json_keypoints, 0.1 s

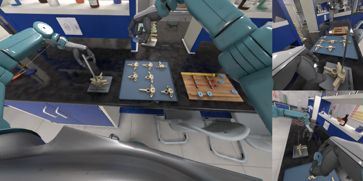R 525 112 295, -38 22 -90, 50 87 0, 19, tips 17 23 107, 17 69 108, 6 44 63. L 500 401 145, -27 -38 -88, -82 58 0, 32, tips 15 -14 124, 15 -79 125, 7 -44 74. Base. Head 13 55. Camera 120 16 506, 56 13 -82, 23 -97 0
{"right": {"points": [570.6, 85.2, 402.7, 515.7, 94.9, 294.7, 534.9, 128.5, 294.9], "thumb": [17.1, 22.9, 106.7], "index": [17.0, 68.9, 108.0], "middle": [6.3, 44.4, 63.3]}, "left": {"points": [533.2, 447.3, 250.4, 478.9, 416.5, 144.6, 521.7, 386.2, 144.5], "thumb": [14.8, -13.9, 124.3], "index": [14.9, -78.9, 125.3], "middle": [6.6, -43.7, 73.7]}, "base": [0.0, 0.0, 0.000], "head": [0.229, 0.963]}

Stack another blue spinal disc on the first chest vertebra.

{"right": {"points": [570.8, 85.8, 402.5, 519.6, 102.1, 294.5, 531.3, 122.5, 294.6], "thumb": [17.7, 27.6, 105.0], "index": [18.1, 62.9, 106.1]}, "left": {"points": [533.2, 447.7, 250.2, 479.0, 416.8, 144.4, 521.8, 386.6, 144.3], "thumb": [14.8, -14.2, 124.3], "index": [15.0, -79.6, 125.1], "middle": [6.7, -43.6, 73.4]}, "base": [6.3, -0.2, 0.046]}
